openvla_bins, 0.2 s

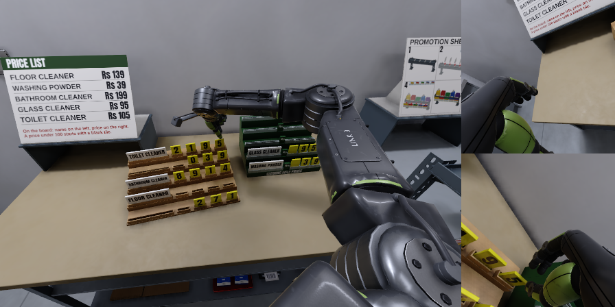R -46 -79 717, 32 63 71, -25 -67 70, 17, tips 15 31 124, 23 63 126, 6 63 125, -10 40 66, -22 40 59. L -474 114 226, 0 77 64, 59 52 -62, 96, tips 15 12 123, 21 -106 124, 4 -106 125, -13 -107 122, -28 -104 102. Base. Head -36 40. Camera 569, 0 -76 -64

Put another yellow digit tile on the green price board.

126 128 129 128 128 127 44 128 128 128 128 128 128 128 128 128 128 128 128 128 127 128 128 128 128 128 128 128 255 128 128 128 128 128 128 128 128 128 128 128 128 128 128 128 128 128 128 128 128
